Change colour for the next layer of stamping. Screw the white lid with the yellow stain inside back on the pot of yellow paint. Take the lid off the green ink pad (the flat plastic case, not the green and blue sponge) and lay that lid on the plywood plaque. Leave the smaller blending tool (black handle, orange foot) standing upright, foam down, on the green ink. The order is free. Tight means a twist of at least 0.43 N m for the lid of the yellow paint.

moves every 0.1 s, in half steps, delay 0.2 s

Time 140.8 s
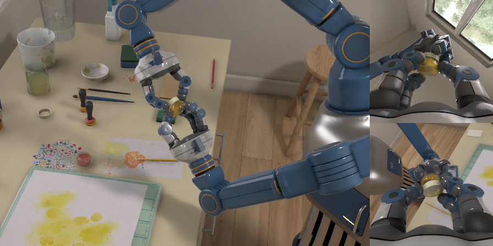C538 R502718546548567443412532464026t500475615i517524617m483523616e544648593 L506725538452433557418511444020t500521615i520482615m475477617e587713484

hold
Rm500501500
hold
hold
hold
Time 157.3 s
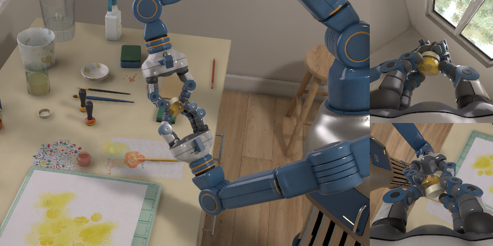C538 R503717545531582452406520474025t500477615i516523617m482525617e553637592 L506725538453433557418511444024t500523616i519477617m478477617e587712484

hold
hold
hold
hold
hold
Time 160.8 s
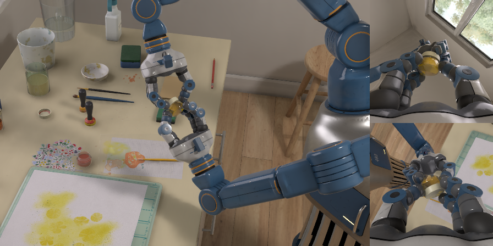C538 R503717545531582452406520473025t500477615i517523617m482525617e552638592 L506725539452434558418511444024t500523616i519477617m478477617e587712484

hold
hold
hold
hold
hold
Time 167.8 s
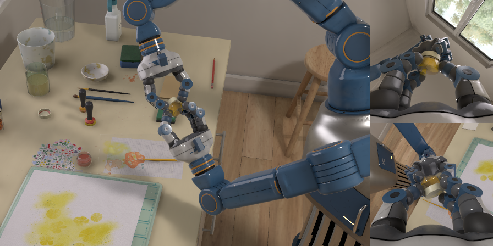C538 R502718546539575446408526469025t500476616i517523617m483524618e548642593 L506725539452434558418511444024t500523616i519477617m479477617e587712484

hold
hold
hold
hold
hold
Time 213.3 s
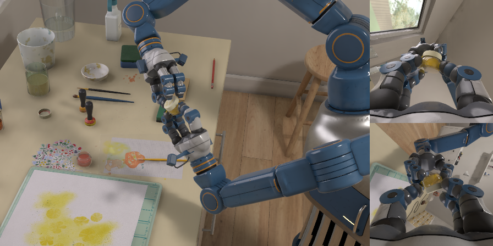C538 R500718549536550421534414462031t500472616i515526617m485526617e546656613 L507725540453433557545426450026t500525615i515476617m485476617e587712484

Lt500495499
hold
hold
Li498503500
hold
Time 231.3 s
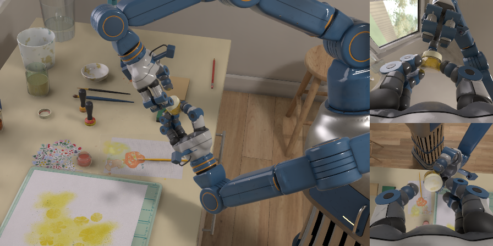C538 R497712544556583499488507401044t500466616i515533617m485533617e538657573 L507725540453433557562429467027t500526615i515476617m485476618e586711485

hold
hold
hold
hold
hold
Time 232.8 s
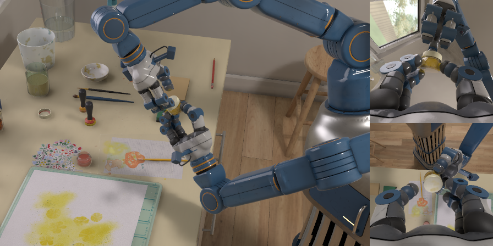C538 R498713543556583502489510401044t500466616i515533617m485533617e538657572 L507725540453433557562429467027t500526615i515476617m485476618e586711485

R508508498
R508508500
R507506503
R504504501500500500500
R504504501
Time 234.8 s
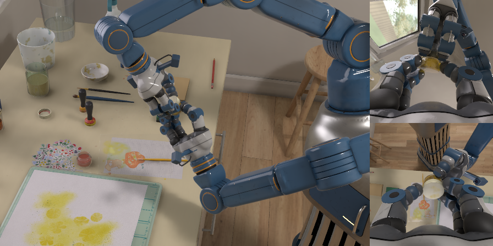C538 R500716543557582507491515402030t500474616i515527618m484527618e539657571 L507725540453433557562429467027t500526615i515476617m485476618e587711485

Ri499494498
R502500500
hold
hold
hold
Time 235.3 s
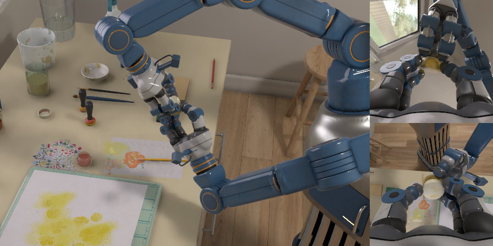C538 R501716543557582507491515402029t500475616i516526618m484526617e539656571 L507725540453433557562429467027t500526615i515476617m485476618e587711485

hold
hold
hold
hold
hold
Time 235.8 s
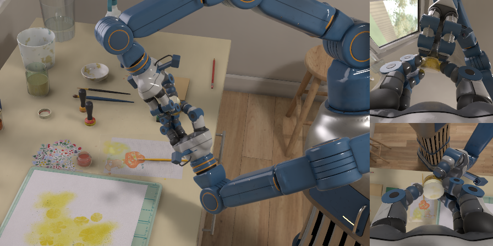C538 R501716543557582507491515402029t500475616i515527618m484526617e539656571 L507725540453433557562429467027t500526615i515476617m485476618e587711485

Rt500509496i499492497m501493497
Rt500511495i498490496m501491496
hold
hold
Rt500511495
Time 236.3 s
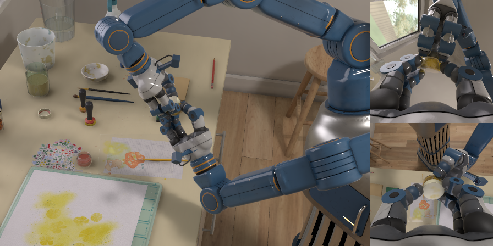C538 R501717543557582507491515402029t500475616i515526618m484526617e539656571 L507725540453433557562429467027t500526615i515476617m485476618e587711485

hold
hold
Lt500499500m501501499
Lt500499500i500501500m499500500
Lt500501500i500499500m500499500
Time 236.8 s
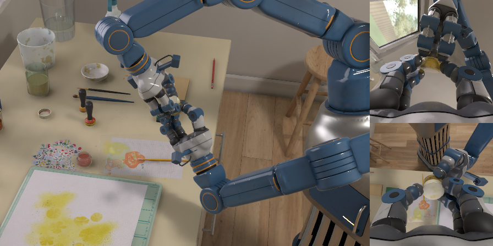C538 R501717543557582507491515402028t500475616i515526617m484526617e539656571 L507725540453433557562429467027t500526615i515476617m485476618e587711485

Lt500502500i500498500m500498500
Lt500503500i500497500m500497500
Lt500504500i500496500m500496500
Ri498490496m503491497 Lt500510500i500491500m500488500
Li500491500m500490500
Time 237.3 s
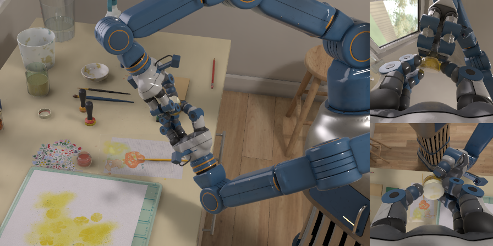C538 R501717543557582507491515402028t500475616i515526617m484526617e539656571 L507725540453433557562429467030t500527615i516474617m485475618e587711485

hold
hold
hold
hold
L500500500
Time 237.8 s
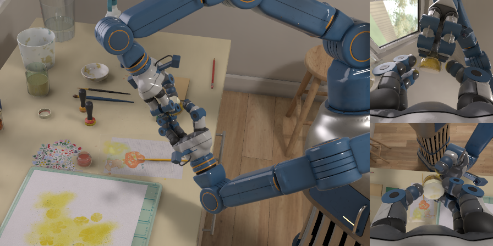C538 R501717543557582507491515402028t500475616i515526617m484526617e539656571 L507725540453433557562429467049t500537615i515465617m485465618e586711485

hold
L502502500
L504504497
R500498500 L507508493
R498494498 L508510490
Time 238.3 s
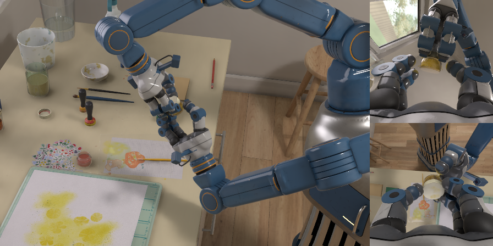C538 R501717543557582507491515402028t500475616i515526617m484526617e539656571 L507725540453433557562429467051t500537615i515465617m485464618e587711485

R496492499500498500500 L510512488
R494490499498496502500 L510512488498498502500
R496490499497490505500i497490496 L506508491495494507500
R498490500493480507500 L505506495490488510500
R500492500490472510500 L504504499486484513500
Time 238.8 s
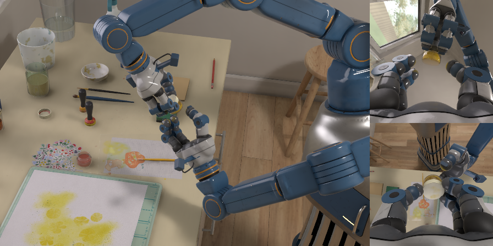C538 R500715543557582508492514401028t500475616i515526617m484526617e538657570 L509728537453433557563429468051t500537615i515465617m485464618e587713483

R504494501487466515500 L500500500483480518500
R506498499485462517500 L498500500480476520500
R506498499485460517500 L498498502478474523500
R504498499485460515500 L498498500478474523500
R504498499485460515500 L496498501480476520500
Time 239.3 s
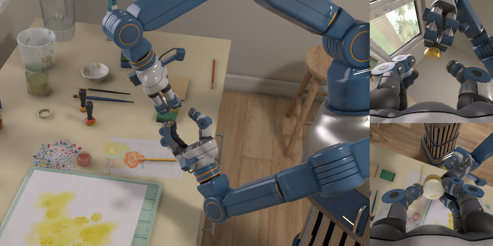C538 R500714542544589513518505402028t500475616i515526617m484526617e542650573 L509729536453434559576436489051t500537615i515465617m485464618e588713483

R504498501485460517500 L496500501480476520500
R504496501485460517500 L498500502478476521500
R504496501485460517500 L500498502478474521500e496484501
R504496499485460517500 L498498500480474522500
R504496501485460517500 L496498501480476520500
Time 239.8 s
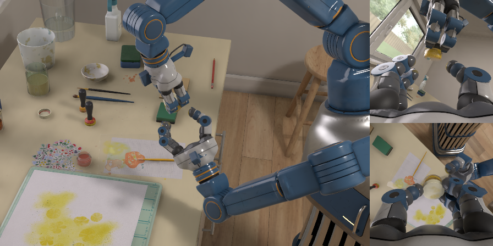C538 R501713542525596513554497416028t500475616i515526617m484526617e549641578 L508729537452437561586453520051t500537615i515465617m485464618e587711482

R504498501485460517500i496490496m504491497 L498498502481480518500
R504498499487462515500 L497494505485484515500
R504498499488468513500 L495494507490488510500
R502502502490476510500 L493492507495492505500
R502504502493482507500 L494490509498496502500
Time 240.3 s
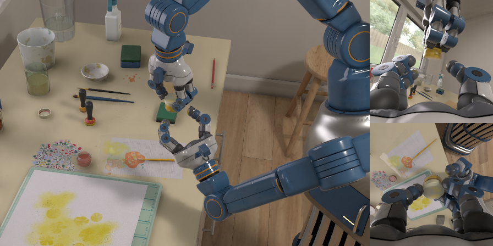C538 R502713542506600505582498443028t500475616i515526617m485526617e556633585 L508729537450439562586475545051t500537615i515465617m485464618e587708482

R502502500497490505500 L492490510
R500504500498496502500 L492490510
L495492507
L497494505
hold
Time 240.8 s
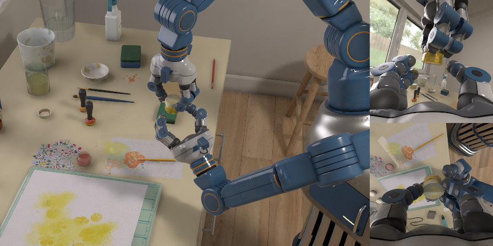C538 R502714542499600500589501455028t500475616i515526617m485526618e558631588 L505726539450439561585478548051t500537615i515465617m485464618e586707484

L500498502
hold
hold
hold
hold
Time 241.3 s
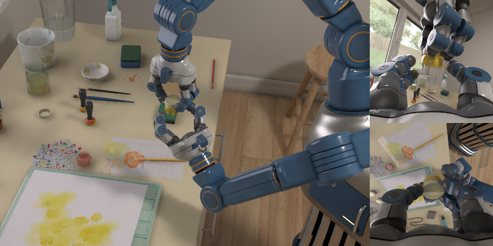C538 R502714542499600500589500455028t500475616i515526617m485526618e558631588 L505726540449439561585478548051t500537615i515465617m485464618e586707485

hold
hold
hold
Lt500497500i500503500m500504499
L500498502t500496500i500505500m500505499
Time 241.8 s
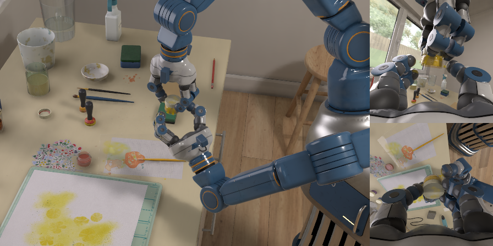C538 R502714542499600500589500455028t500475616i515526617m485526618e558631588 L505726540449439561585478548051t500537615i515465617m485464618e586707485

L501496504m500505500
L499496504t500500501i500501500m500501500
L499496504t500498500i500502500m500502500
Rt500510496m503490496 L499496504t500501500i499500500m501500500
L499496504t500497500i500502500m500502500
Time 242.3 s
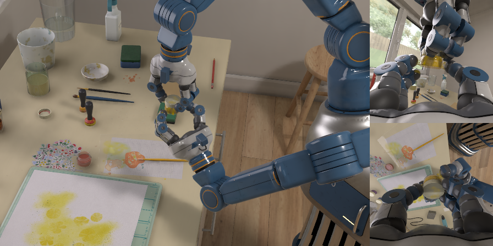C538 R502714542499600500589500455028t500475616i515526617m485526618e558631588 L505725541450439561585478548043t500534616i515468617m485468617e586707485

Lt500498500i500501500m500501500
hold
L500500502
hold
hold
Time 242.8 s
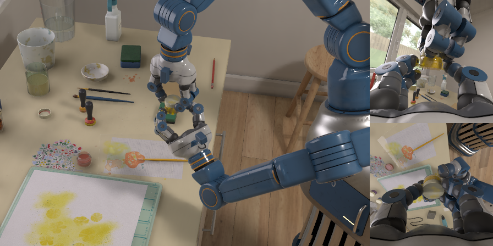C538 R502714542499600500589500455028t500475616i515526617m484525617e558631588 L504725541450439561585478548041t500533616i515469617m485469617e586707485

hold
hold
hold
hold
Lt500495500i500505500m500505500
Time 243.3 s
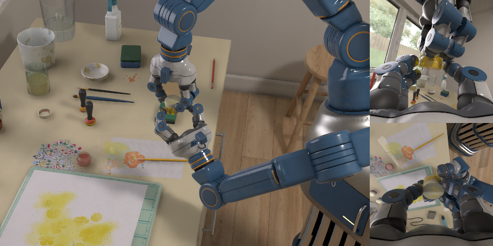C538 R502714542499600500589500455028t500475616i515526617m484525617e558631588 L504725542450439561585478548040t500532616i515469617m485469617e586707485

Lt500489500i500511500m500511500
Lt500489500i500511500m500512500
Lt500499499i500501499m500500499
Lt500498498i499503498m500499499
Lt500496496i499505496m500499498
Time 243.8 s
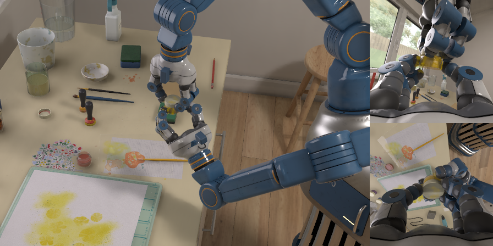C538 R502714542499600500589501455028t500475616i514526617m484525617e558631588 L504725542449439561585478548030t500527617i516473619m485476618e586707485

Rt500508497i498493497m503493497 L500498500
Lt500493498i499508498m500504499
Li499508498
hold
Lt500494498
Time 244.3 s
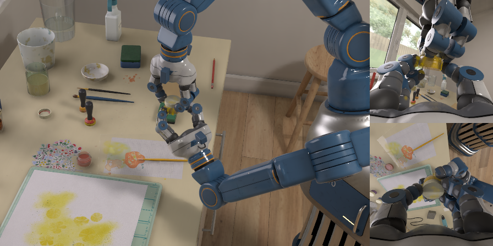C538 R502714542499600500589500455029t500475616i514526617m484525617e558631588 L504725542449439561585478548030t500527615i516473617m485477616e586707485

Li498509497
Lt500493498m500501500
Lt500493497
Li498510496
Lm500501499
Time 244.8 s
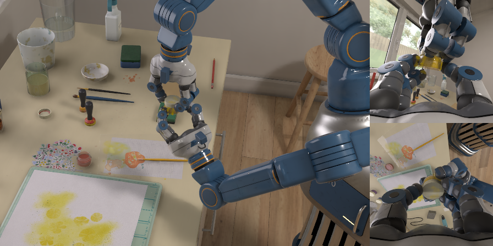C538 R502714542499600500589500455029t500474616i514526617m484525617e558631588 L504725542449439561585478548028t500526616i516473618m485480615e586707485

hold
hold
hold
hold
hold
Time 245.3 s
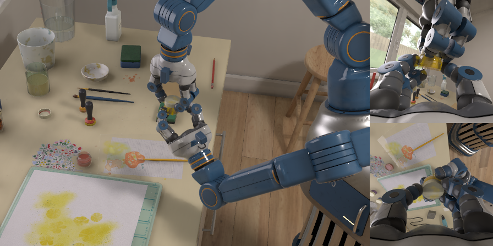C538 R502714542499600500589500455029t500474616i514526617m484525617e558631588 L504725542450439561585478548027t500526615i516473618m485481615e586707485

hold
hold
hold
hold
hold
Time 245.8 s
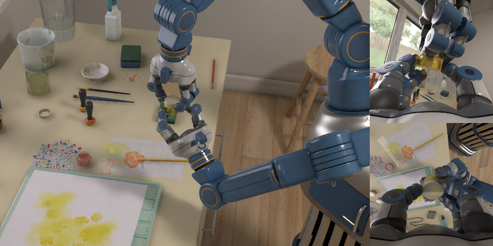C538 R502714542499600500589500455029t500474616i514526617m484525617e558631588 L504725542450439561585478548026t500526615i516473618m485481615e586707485

hold
hold
hold
Rt500512495i499489496m503490496 Lt500489495i497514494m500504499
Rt500515492i499487494m503488494 Lt500484492i497518492m500507497
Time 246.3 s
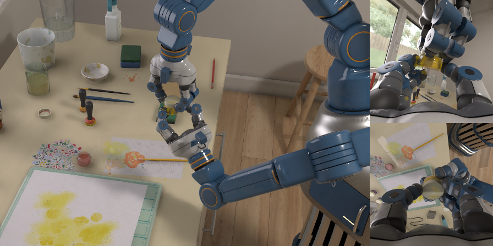C538 R502714542499600500589500455029t500474616i514526617m484525617e558631588 L504725542449439561585478548026t500526615i516473618m485481615e586707485

Lm500507497
Rt500517491i499485493m503486493 Lt500483491i497521490m500507496
Rt500518490i498483492m504485492 Lt500482490i498520491
Rt500520489i498482491m504483492 Li498521491
Lt500483490m500502500
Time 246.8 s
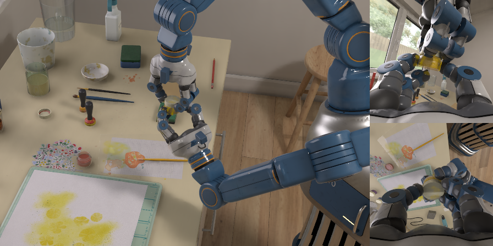C538 R502714542499600500589500455027t500475616i515526617m484525617e558631588 L504725542450439561585478548021t500523615i518472618m485487612e586707485

Rm504484492
hold
Li495523490m500501500
hold
hold
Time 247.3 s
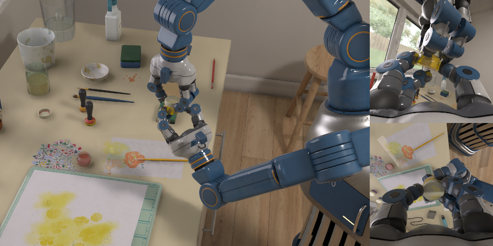C538 R502714542499600500589501455027t500476616i516525617m483525616e558631588 L504725542450439561585478548018t500521614i521471618m485490611e586707485

Rt500519489i496482491m506484492
hold
R502500500500508500500
R500500500500516500500
R500500500500518498500
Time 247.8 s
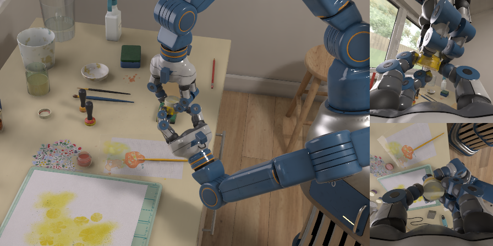C538 R502714542499600500589501455027t500476616i516525617m483525616e558631588 L504725542450439561585478548017t500521614i521471618m485491611e586707485

R500500500500516498500i494482490
R502498500502512500500
R502498500
hold
hold
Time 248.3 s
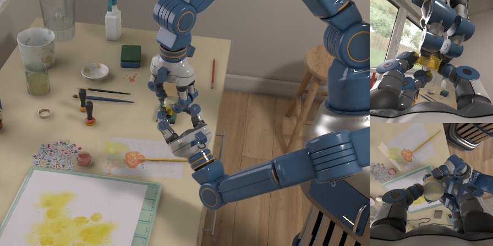C538 R502714542499600500582500443026t500476616i517525617m485525617e558631587 L504725542450439561585478548017t500520613i520470619m485491611e586707485

hold
hold
Ri492483490
hold
hold
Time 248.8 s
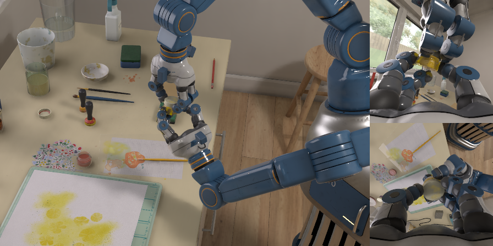C538 R502714542499600500582501443026t500476616i517525617m485525616e558631587 L504725542450439561585478548017t500520613i520470619m485491611e586707485

R500498500500508498500
R500498500500516498500
R500498500500520500500
R502498500500518500500
R502498500500512500500
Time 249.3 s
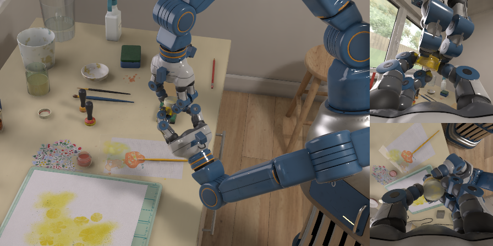C538 R502714542500600500579500439026t500476616i517525617m485525617e558631587 L504725541450439561585478548017t500520613i520470619m485491611e586707485

Ri491482490m505484492
hold
hold
hold
hold
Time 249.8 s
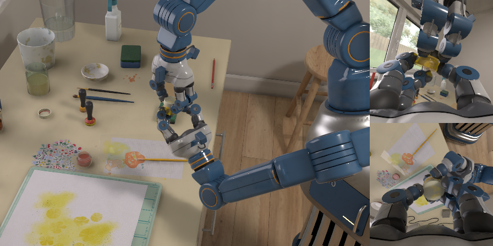C538 R502714542499600500574501432026t500476616i517525617m486525617e558631587 L504725541450439561585478548017t500519613i519469620m485491611e586707485

hold
Ri490482490
hold
hold
hold
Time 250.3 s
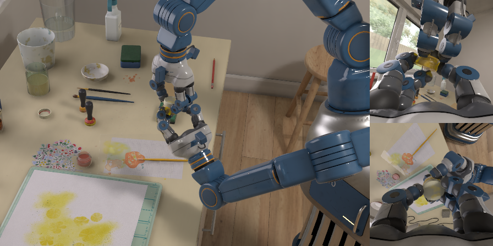C538 R502714542499600500574501433026t500476616i517525617m486525617e558631587 L504725541450439561585478548017t500519613i519469620m485491611e586707485

hold
Ri489482489
hold
hold
hold
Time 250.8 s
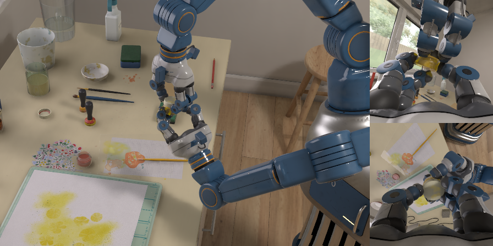C538 R502714542499600500574501433026t500476616i517525617m486525617e558631587 L504725541450439561585478548017t500519613i519469620m485491611e586707485

hold
hold
hold
hold
hold
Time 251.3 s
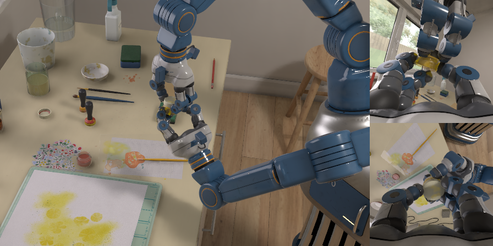C538 R502714542499600500574501433026t500476616i517525617m486525617e558631587 L504725541450439561585478548017t500519613i519469620m485491611e586707485

Rt501519490i488482489m504484492
hold
hold
hold
hold
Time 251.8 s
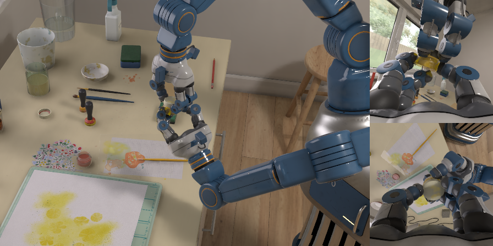C538 R502714542499600500574501433027t500476616i517525617m486525617e558631587 L504725541450439561585478548017t500519613i519469620m485491611e586707485

hold
hold
hold
hold
Rt501519489i487482488
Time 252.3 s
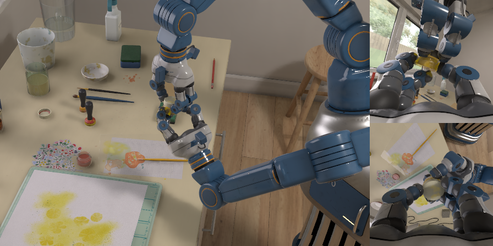C538 R502714542499600500574501433027t500476616i517525617m486525617e558631587 L504725541450439561585478548017t500519613i519469620m485491611e586707485

hold
hold
hold
hold
hold
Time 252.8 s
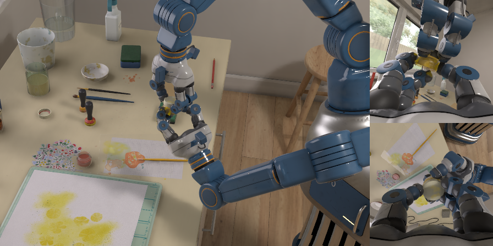C538 R502714542499600500574501433027t500476616i516525617m485525617e558631587 L504725541450439561585478548017t500519613i519469620m485491611e586707485

hold
hold
hold
hold
hold
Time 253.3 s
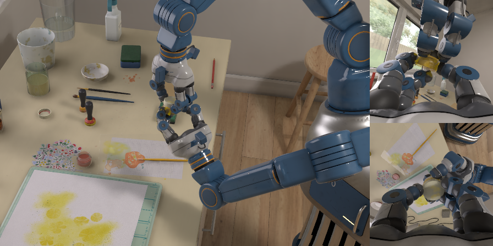C538 R502714542499600500574501433027t500476616i516525617m485525617e558631587 L504725541450439561585478548017t500519613i519469620m485491611e586707485

hold
hold
hold
hold
hold
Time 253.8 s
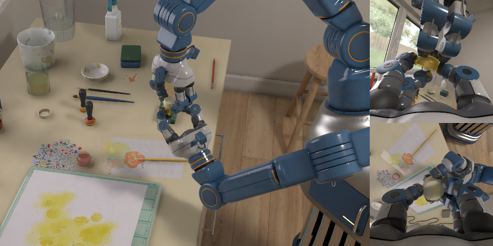C538 R502714542499600500574501433027t500476616i516525617m485525617e558631587 L504725541450439561585478548017t500519613i519469620m485491611e586707485

hold
hold
Rt501519489i486482488m504484493
Rt501519489
Rt501519489
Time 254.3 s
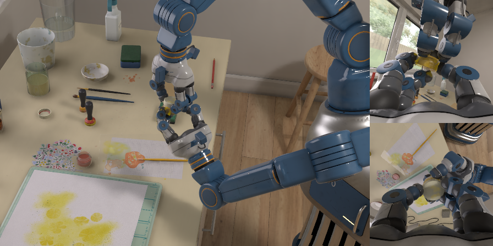C538 R502714542499600500574501433027t500476616i516525617m485525617e558631587 L504725541450439561585478548017t500519613i519469620m485491611e586707485

Rt501519490
Rt501519490
Rt501519489
Rt501519489
Rt501519489
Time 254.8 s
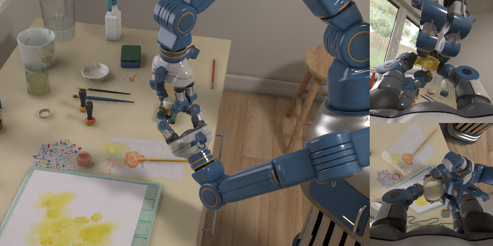C538 R502714542499600500574501433027t500476616i515525617m484525617e558631587 L504725541450439561585478548017t500519612i519469620m484491611e586707485

Rt501519489
Rt501519489
Rt501519489
Rt501519489
Rt501519489i488481487
